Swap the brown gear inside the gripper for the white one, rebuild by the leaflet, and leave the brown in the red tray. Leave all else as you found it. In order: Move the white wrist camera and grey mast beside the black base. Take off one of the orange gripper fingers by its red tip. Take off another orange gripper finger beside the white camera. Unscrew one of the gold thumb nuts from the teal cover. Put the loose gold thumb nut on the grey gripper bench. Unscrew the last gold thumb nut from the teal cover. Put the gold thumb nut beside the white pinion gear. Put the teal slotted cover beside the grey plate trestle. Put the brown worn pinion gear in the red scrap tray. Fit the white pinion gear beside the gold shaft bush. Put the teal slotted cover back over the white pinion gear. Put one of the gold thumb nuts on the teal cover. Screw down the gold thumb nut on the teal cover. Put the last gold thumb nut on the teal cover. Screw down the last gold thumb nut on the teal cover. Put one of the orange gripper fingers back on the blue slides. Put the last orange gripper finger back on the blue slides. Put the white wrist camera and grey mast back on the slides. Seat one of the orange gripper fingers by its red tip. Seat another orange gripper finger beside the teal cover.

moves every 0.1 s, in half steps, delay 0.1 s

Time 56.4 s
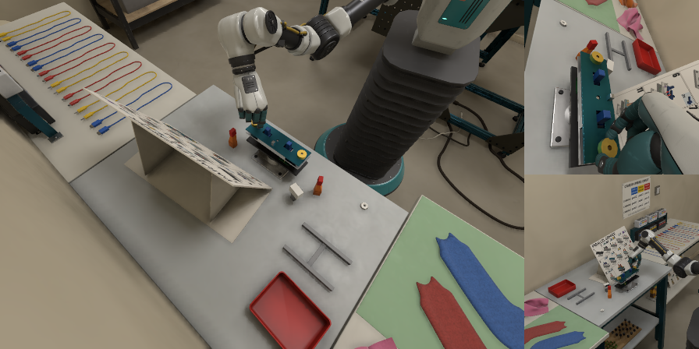C560 R498633372500600500532500405010t516529624i516563625m507544563r490542557l478542551e547611438

R502496500500512500500t500499500i499502500
R502496500500548500500t500497500i499504500
R503496503500582500500t500496500i500505500
R505498503500606500500
R505496503500618500500t500498500m500499503r500499502l500499501
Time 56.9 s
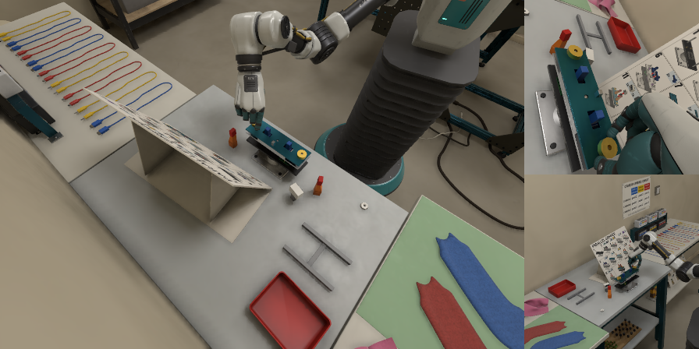C560 R498633372500600501497500400016t516525624i515568625m507544563r490542556l478542551e548618443

R504496499500624500500t499499500i499502500m500499507r500499504l500499503
R502496498500626500500m500498507l501498506
R502496498500628500500m500500506r500500506
R502498500502628500500t499504500i500498500m500501506r500500506l501499506
R502496500502628500500t499505500i500496500
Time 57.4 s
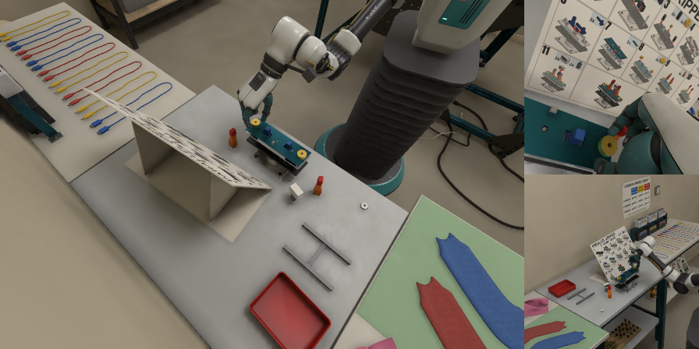C560 R498633372501600499413500450018t516524624i515570625m507543570r490540562l479539557e561629436

R504496501504624501500t499505500
R504494501504588501500t500501500i501500500
R504496499504538501500t501505499i501496499m499500499l500500499
R504496501502472500500t501509498i501490498m500500497r500500497l500500497
R504498501500418500500t501514496i501486496
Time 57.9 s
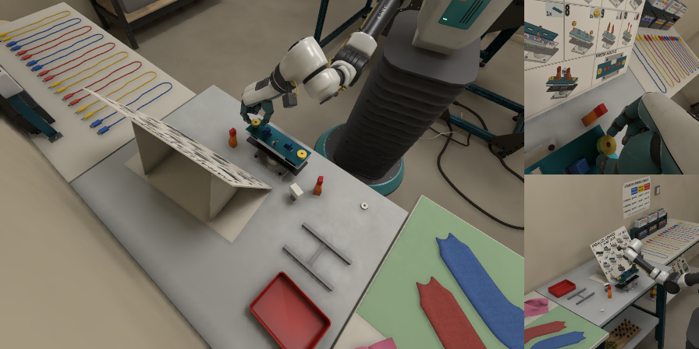C560 R498633371500600500401500516011t515530624i516567625m506544574r490541566l479539559e570622421

R503496503500384500500m500500497r500500497
R504496501500376500500i502486497m500500497r500500497l501501498
R504496499500374500500m500500497l501501498
R504494499500374500500m500500497r500500497l501501498
R504496499500372500500i502487496m500500497r500500497l500500498
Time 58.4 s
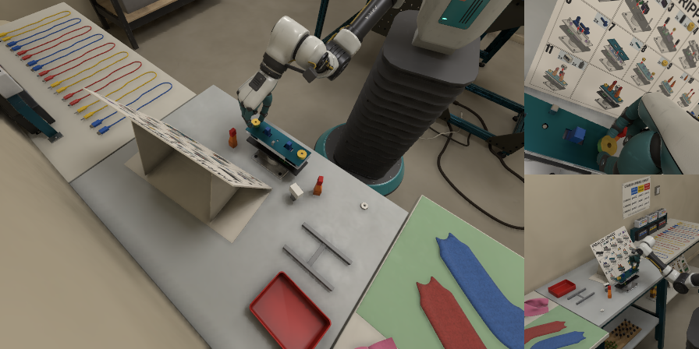C560 R498633372500600501428501430008t515532624i515566625m507544569r490541561l479540555e561629436

R504496499498372498500
R504496499498382498500t501512496m500500497r500501497l500500498
R504494501498392498500
R504494499498410500500t501508498i501493498r500500499
R504494501498446500500t500502500i500499500m500500501r500499501l500500501
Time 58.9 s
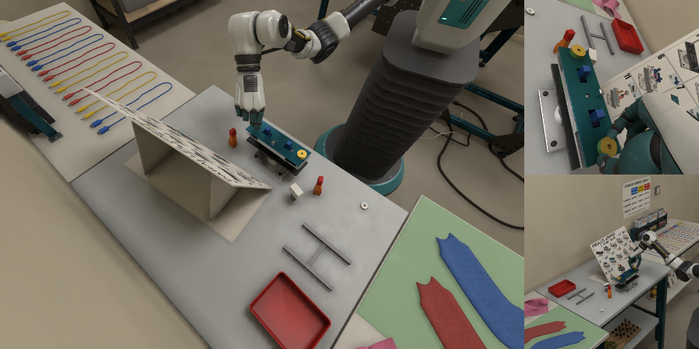C560 R498633372500600501517501402009t514530624i515564625m507544565r490541557l479540552e548617442

R504494501498494500500t500499500i500502500m500500502
R503494503500546500500t500498500i500505501
R503496503500586500500t500498499i500505500
R504498501500610500500i500502500
R504498499500620500500t500498500m500500501r500500501l500500501
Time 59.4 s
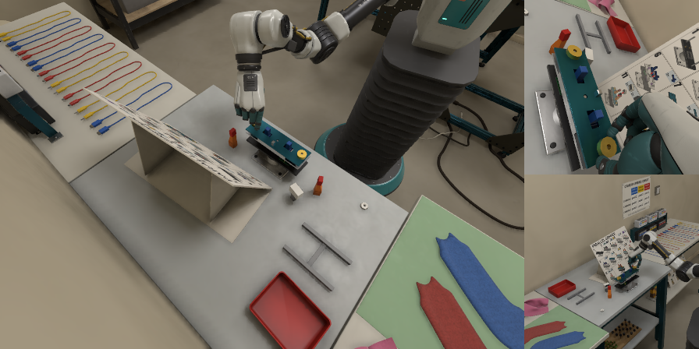C560 R498633372500600501496501400015t515527624i515569625m507544566r491540558l478540553e548617442

R504496499500624502500t500497500i500501500m500500504r500500502l501499502
R502496498500626502500m500500505r499501504l501498503
R502496500500628502500t501498500m500500505r499501504l501498503
R502496500502628500500t501504501i500497501m499500505r500500505l500500504
R504496501502628500500t501504501
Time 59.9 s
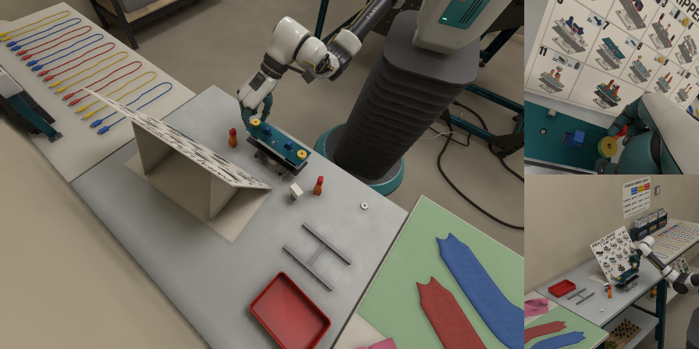C560 R498633371501600499412500452018t515524624i515570625m507544572r490541563l479538557e562629435

R504496501504622501500i500496500
R504494501503584503500t500502500i500496499
R504494501504532501500t500506498i501491498m500500498r500500499l500500499
R503496503502466500500t500511497i501486497m500500497r500500497l500500497
R505496503500414500500t501513496i502484495m500500497l501500497
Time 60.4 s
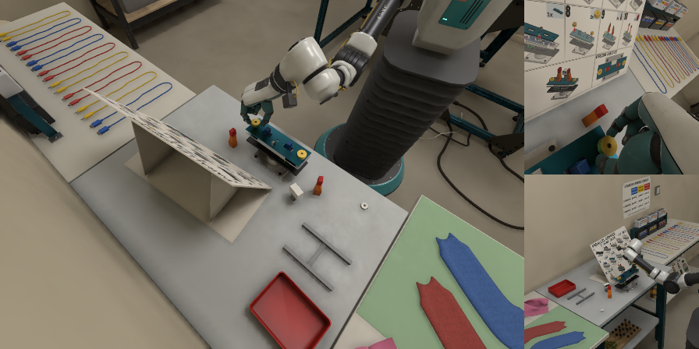C560 R498633371500600500401501516010t516530624i515567626m506544574r490540565l479539559e570622420

R505494503500382500500m500500497r500500497
R503494503502374500500t500512497i503484496m500500497r500500497l501501498
R503494503500370500500t499511497m500500497l500500498
R504494501500372500500i502485496m500500497r500500497l500500498
R504496501498370500500m500500497r500500497l500500498
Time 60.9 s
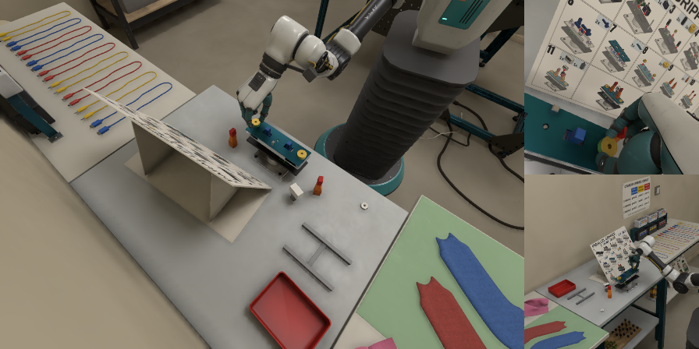C560 R498633371500600501429501429009t516531624i516565626m506544569r491540561l479539555e561628436

R502496500498372500500t499508498i501489497m500500497l500501498
R502496502498380500500t499507499i501492498m500500497r499501498l500501498
R502496502498390500500t499506499i500493498m500500497
R502496500498412500500t499504499i500496499m500500499r500500499
R502496500498448500500t500501499i500499500m500500502r501499501l500500501
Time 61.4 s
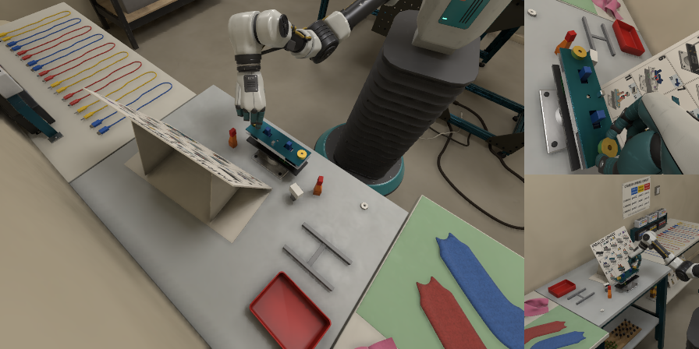C560 R498633372500600501518501402010t516529624i515564625m506544564r490541557l479540552e548616441

R502496500498500500500t500499499i501502500m500500502
R502496500498554500500t499498500i500504500r500500501
R504496501500592500500t499497500i500505500
R504496501500612500500
R504496499500620500500i500503500m500500502r500500502l500500501
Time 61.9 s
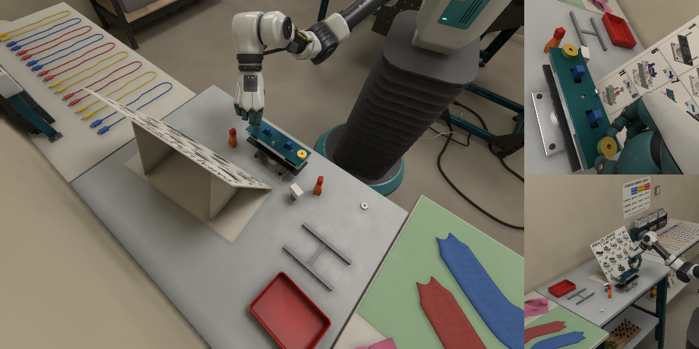C560 R498633371500600501492501400016t516525624i516568626m506544566r491540558l478540553e549618443

R502498498500626502500m500500505r500500503l500500503
R504498499500626502500t499499500m500500506r500499504l500500503
R504498501500628500500m500500502l500500503
R504496501502626500500t499504500i499495500m500500504r499500505l501499504
R504496501502628500500
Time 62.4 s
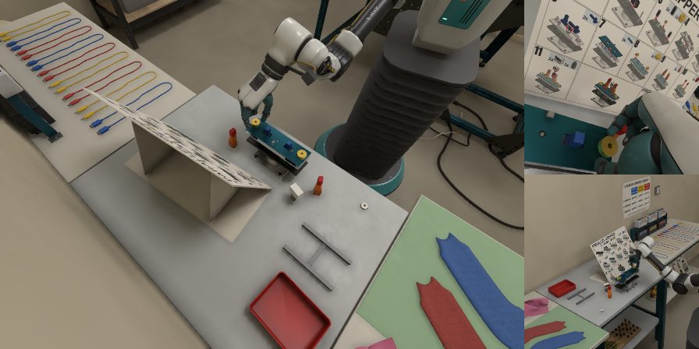C560 R498633371501600499410500456018t515524624i516570626m506544571r491539563l478540557e562629435

R504494501504616501500i500495500
R504496501502574500500t500501500i500497499
R504496501502520500500t501504499i501493498m500500499r500501499l500500499
R503498503502454500500t501509498i502488497m500500497r500500497l500500497
R503496503502406500500t501511497i502486496
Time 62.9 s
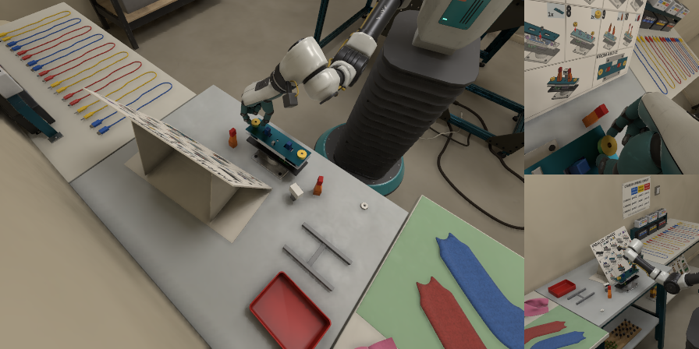C560 R498633371500600499401500514010t515529624i515566625m506544573r490540566l479539559e570623421

R504496501500380500500m500500497r500500497
R504496501500374500500t500511497i502486496m500500497r500500497l501501498
R504494499500372500500m500500497l501501498
R504494499500372500500m500500497r500500497l501501498
R504494499500372498500m500500497r500501497l500500498
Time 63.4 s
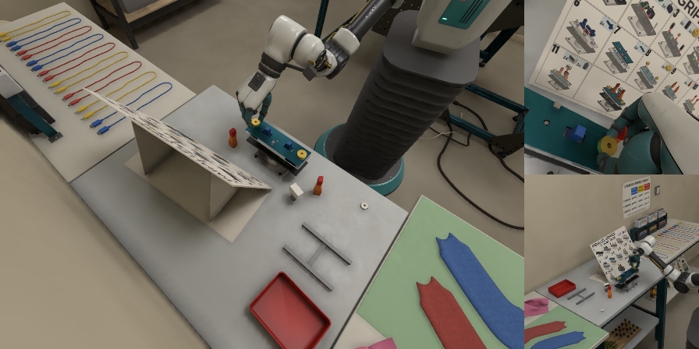C560 R498633372500600501433501426009t515531624i516565625m506544569r490540561l479540555e560629437

R506494501498374498500
R504494501498384498500t502511497m500500497r500501497l500500498
R504496501497394497500
R504496499498422500500
R506496499498458500500t502513496m500501498r500501499l500501499
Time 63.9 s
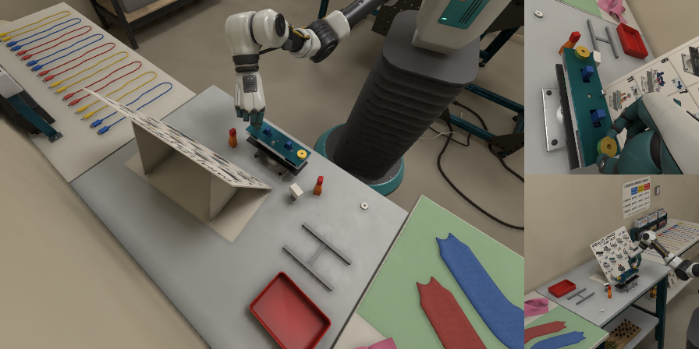C560 R498633371500600501522501403009t515530624i516564625m507544564r490541557l479541552e548615441

hold
Rt501513496i501489497r500501499l500501499
hold
R504496501500500500500
Rt502514496r499502499
hold
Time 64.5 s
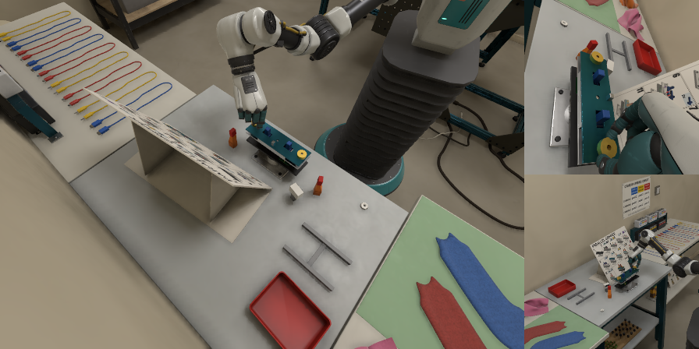C560 R498633371500600500533500406010t515529624i515563625m507545563r490542556l478542551e547611438

hold
Rt502511497i502491497
R506496501500510500500t501504499i501497499r500499500
R506496501500544500500t500499500i500501500
R506496501502582500500t500497500i500503500
R505496503500610500500t500496500i499504500
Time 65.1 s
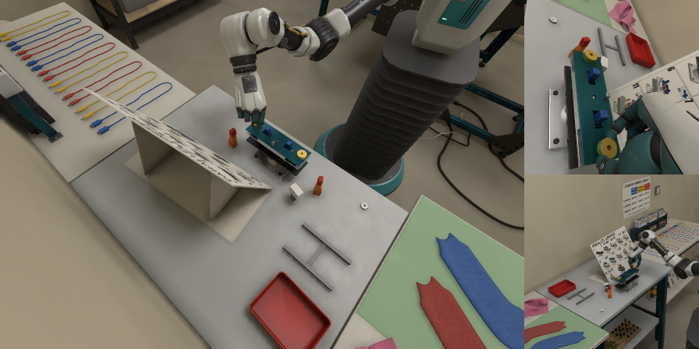C560 R498633371500600500518500402012t515527624i516564625m507545563r490542556l478542551e547613440

R504496501500620502500
R502496500500626502500t500499500i500502500
R502496500500626502500
R502496500500626500500i500501500m500499502r500500502l500499501
R502496502502626500500t501501500i500499500m500499512r500498507l501497507
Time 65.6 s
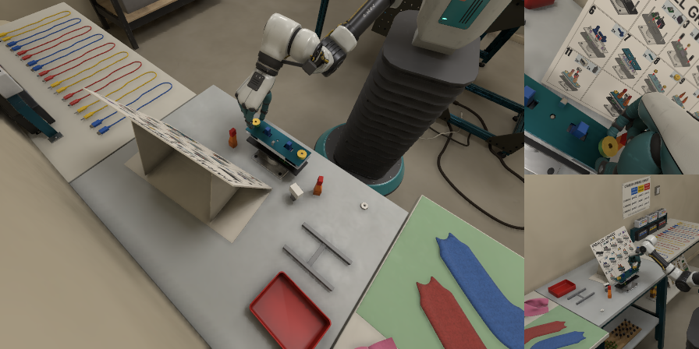C560 R498633371501600499427500432017t515525624i515568625m507545563r490542556l478542551e558628440

R502494502504628501500t501504500i500501500r500498510l501497508
R503494503504626501500
R504494501503592503500
Rt500499500i500499500
R502496500502480502500t500503499i501494499m500500498r500500499l500501499
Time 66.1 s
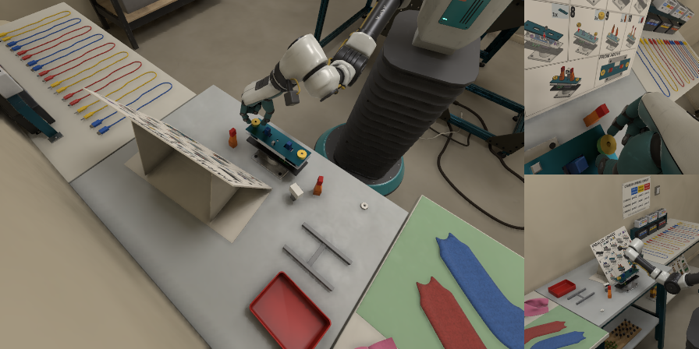C560 R498633371501600499401501516013t516528624i515570625m507544574r490540566l479539559e570623421

R502496500500422500500t500508498i501489498m500500497r500500497l501501498
R502498502500386500500t501512497i502486497m500500497l501501497
R503496503500374500500m500500497r500500497
R504496501500372500500t500510497i501488497m500500497r500500497l500500498
R504496499500372500500m500500497l500500498
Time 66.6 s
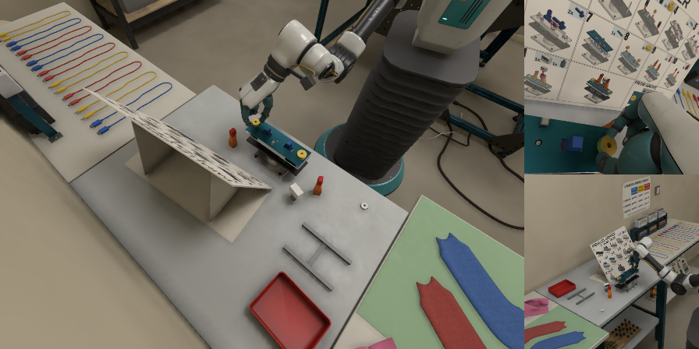C560 R498633372500600500414501449008t516531623i516566625m507544571r490540562l479540556e564628432

R506496499498372500500t499511498m500500497r500500497l500500498
R506496499498374500500t500511497i502488497m500500497l500501498
R504496501498380498500m500500497r500501497l500501498
R502496500498388498500
R502496498498408498500t500508498i501493498r500500499
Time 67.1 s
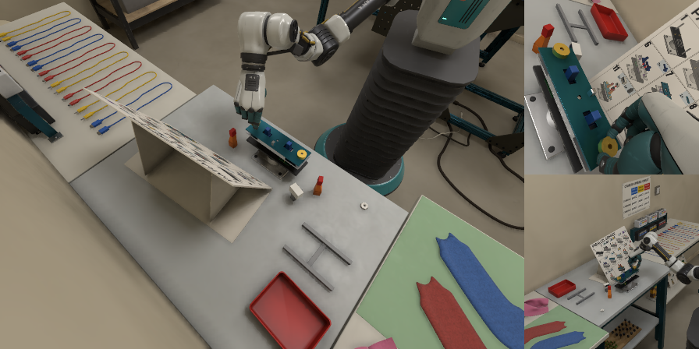C560 R498633372500600501499501400009t515530624i515564625m507544566r490541559l478541553e550620443

R504496499498444500500t500502500i500499500m500500501r500499501l500500501
R506496499498490500500t499499500i500502500
R504496499500546502500t499498500i500505500
R502498500500586502500
R504498501500612502500i500502500
